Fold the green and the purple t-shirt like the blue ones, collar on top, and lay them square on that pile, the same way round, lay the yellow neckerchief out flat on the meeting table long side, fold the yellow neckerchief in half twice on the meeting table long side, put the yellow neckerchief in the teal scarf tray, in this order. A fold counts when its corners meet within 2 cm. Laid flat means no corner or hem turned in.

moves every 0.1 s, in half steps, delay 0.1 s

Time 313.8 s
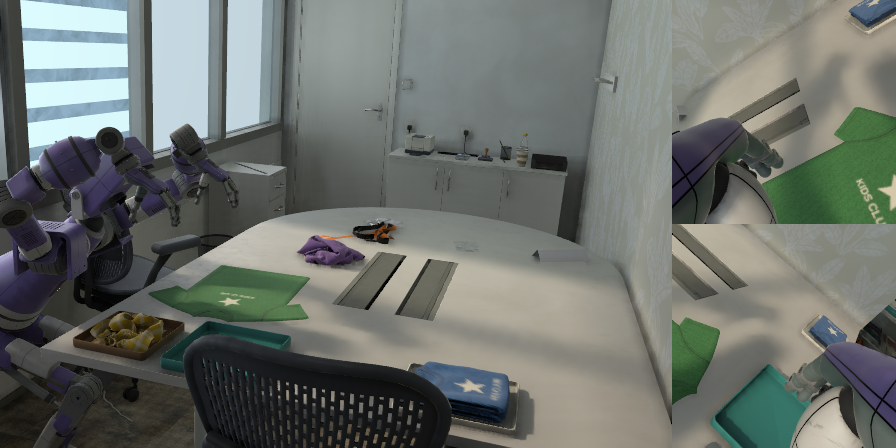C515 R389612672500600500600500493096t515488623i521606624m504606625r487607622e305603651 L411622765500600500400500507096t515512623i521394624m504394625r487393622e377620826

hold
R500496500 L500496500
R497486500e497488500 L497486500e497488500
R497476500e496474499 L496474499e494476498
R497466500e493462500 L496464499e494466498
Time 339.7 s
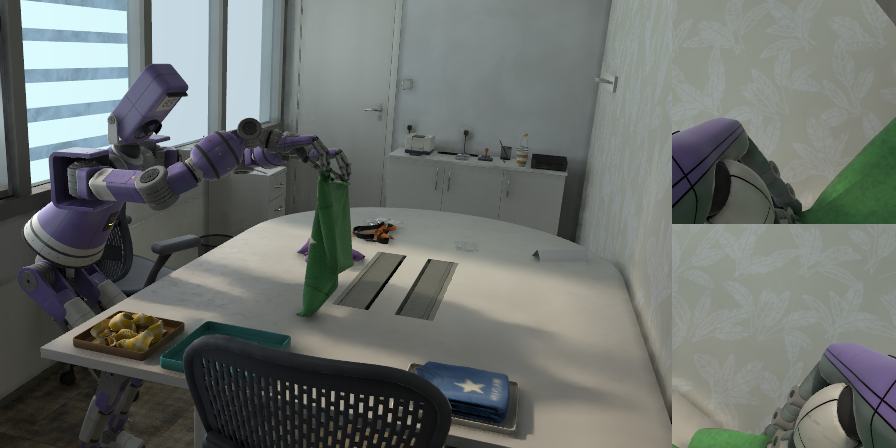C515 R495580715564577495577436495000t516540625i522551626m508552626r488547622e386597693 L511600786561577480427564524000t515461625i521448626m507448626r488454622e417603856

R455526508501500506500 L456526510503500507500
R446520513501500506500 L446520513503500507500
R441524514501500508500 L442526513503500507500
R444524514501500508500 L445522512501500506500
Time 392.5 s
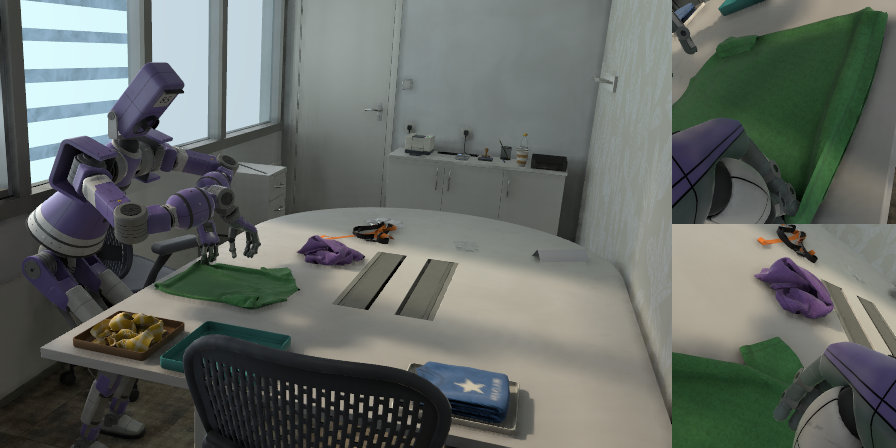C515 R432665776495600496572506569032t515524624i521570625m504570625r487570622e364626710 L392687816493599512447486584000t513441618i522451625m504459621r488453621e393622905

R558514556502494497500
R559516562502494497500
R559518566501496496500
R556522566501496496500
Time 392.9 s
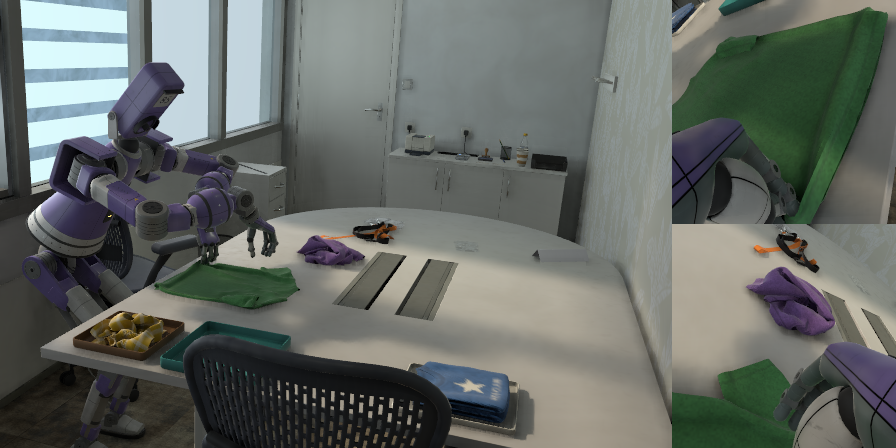C515 R445668788496600498569504572032t515524624i521570625m504570625r487570622e375627724 L392687816493599512447486584000t513441618i522451625m504459621r488453621e393622905

R551526566502496497500
R550528567503496495500
R547530568503496495500
R539530562e521494581
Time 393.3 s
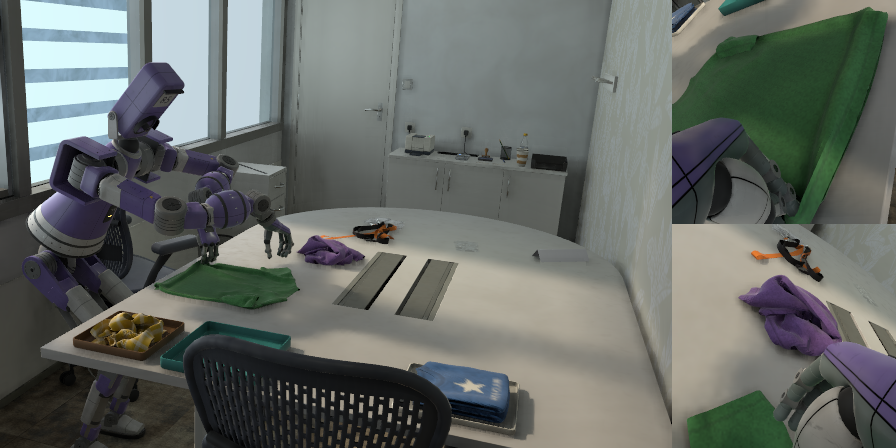C515 R457673803498600499567502574032t515524624i521570625m504570625r487570622e383628742 L392687816493599512447486584000t513441618i522451625m504459621r488453621e393622905

R528524547500498497500e514488564
R515512523e506492533
R505504506e501496508
hold
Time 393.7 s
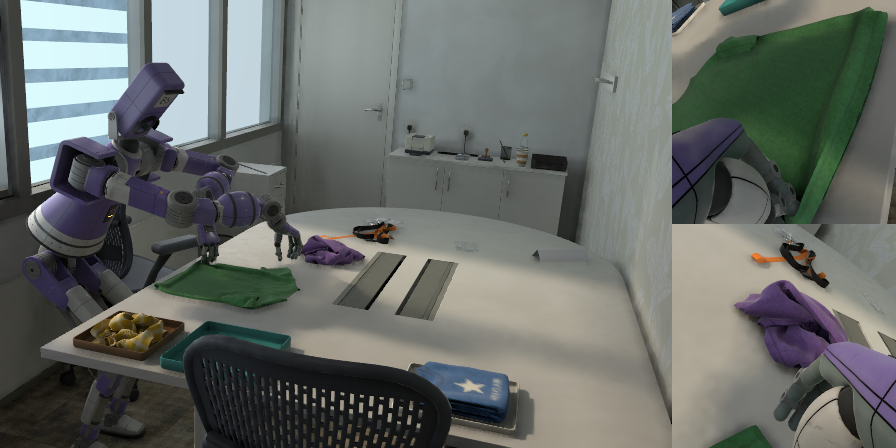C515 R464678813500600500565501576032t515524624i521570625m504571625r487570622e387626756 L392687816493599512447486584000t513441618i522451625m504459621r488453621e393622905

hold
R496506502
R495512504
R492518504
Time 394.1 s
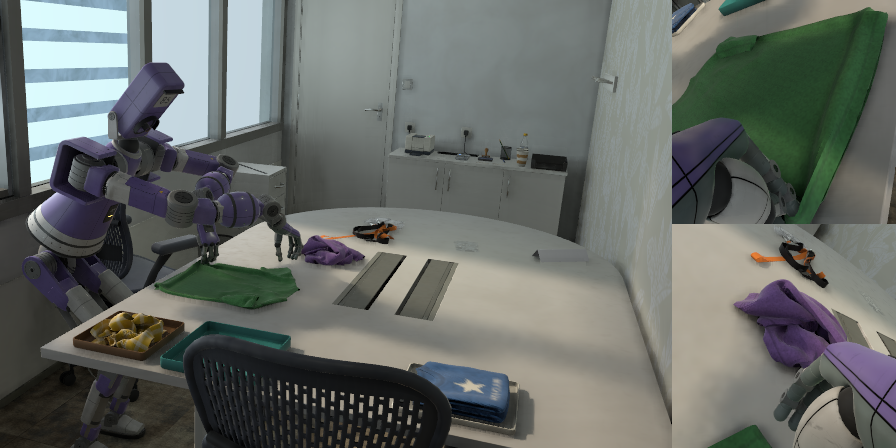C515 R464678813500600500565500576032t515524624i521570625m504571625r487570622e386626756 L392687816493599512447486584000t513441618i522451625m504459621r488453621e393622905

R492522504
R493524503
R496526502
R499526502
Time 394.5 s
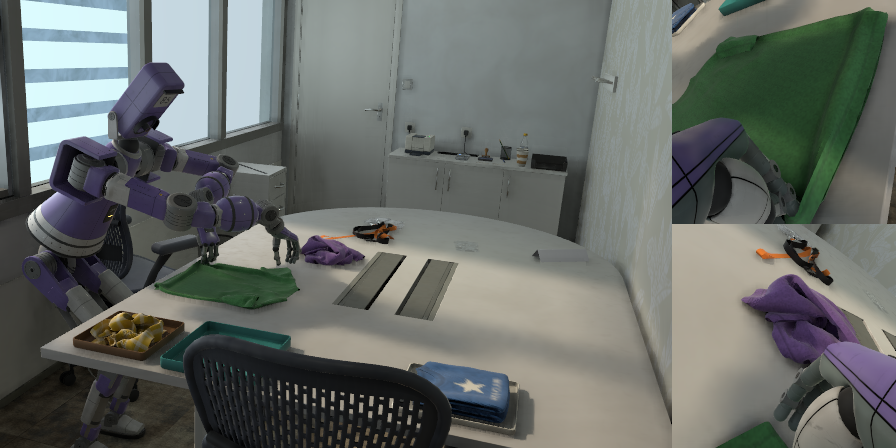C515 R462683814500600500565500576032t515524624i521570625m504571625r487570622e386629755 L392687816493599512447486584000t513441618i522451625m504459621r488453621e393622905

R499526502e498504506
R499522502e499500504
R502516501e502498504
hold
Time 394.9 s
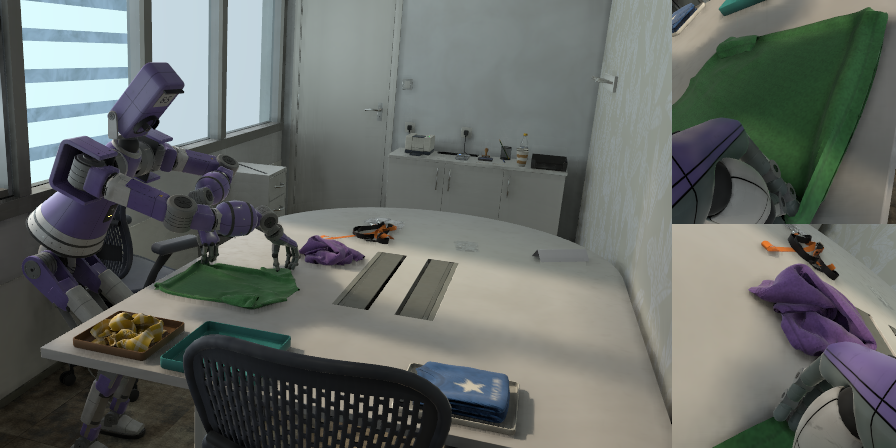C515 R462688815500600500565500576032t515524624i521570625m504571625r487570622e385630757 L392687816493599512447486584000t513441618i522451625m504459621r488453621e393622905

hold
hold
Rt500503500i500498500m500497500r500497500
Rt500505500i500496500m500495500r500495500
Rt500505500m500495500r500495500
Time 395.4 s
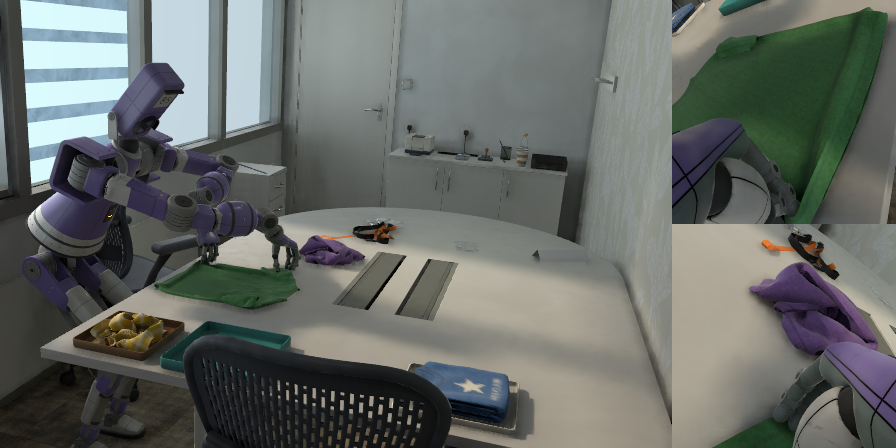C515 R462689815500600500565500576031t515523624i521569625m504570625r487570622e386630757 L392687816493599512447486584000t513441618i522451625m504459621r488453621e393622905

Rt500505500i500496500m500495500r500495500
Rt500505500i500496500m500495500r500495500
Ri500496500m500495500r500495500
Rt500504500i500496500m500495500r500494500
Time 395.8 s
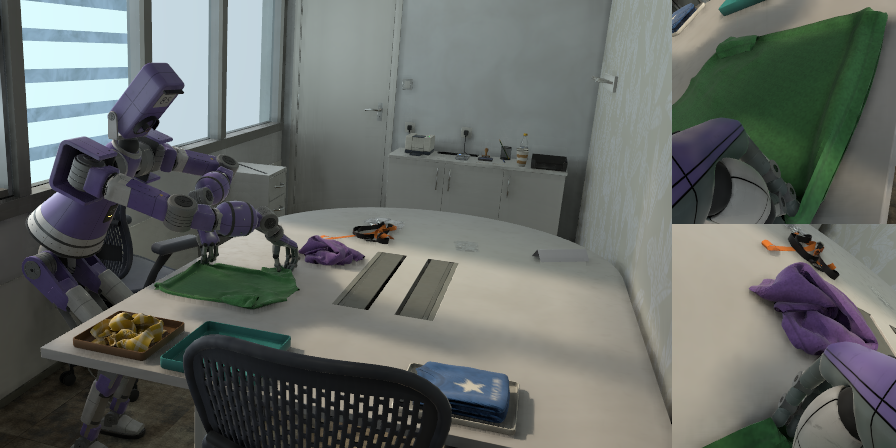C515 R462689815500600500565500576020t515529624i521564625m504564625r487564622e386630757 L392687816493599512447486584000t513441618i522451625m504459621r488453621e393622905

Rt500505500i500496500m500495500r500494500
Rt500505500i500496500m500495500r500494500
Rt500505500i500496500m500495500r500494500
Rt500505500i500496500m500495500r500494500
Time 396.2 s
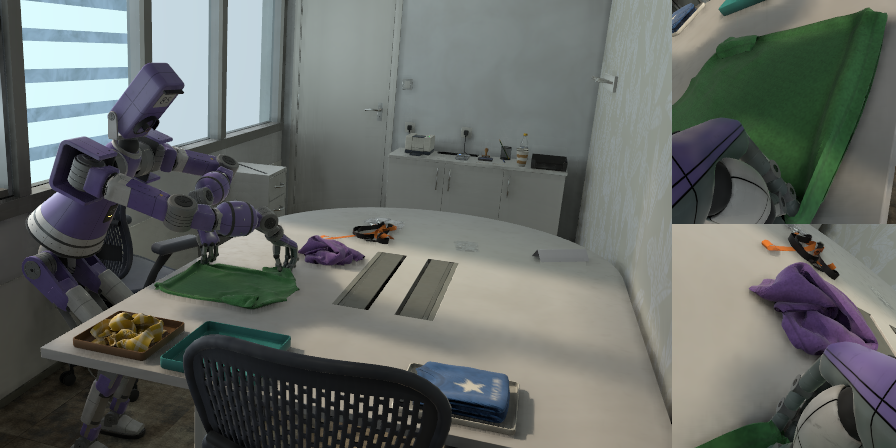C515 R462688815500600500565500576008t515535625i521559625m504557625r487555622e386630757 L392687816493599512447486584000t513441618i522451625m504459621r488453621e393622905

Rt500506500i500496501m500495500r500494500
Rt500506500i500496501m500494500
Rt500508499i500494499m500494499r500497499
R500500497t500507499i500492498 L501498498
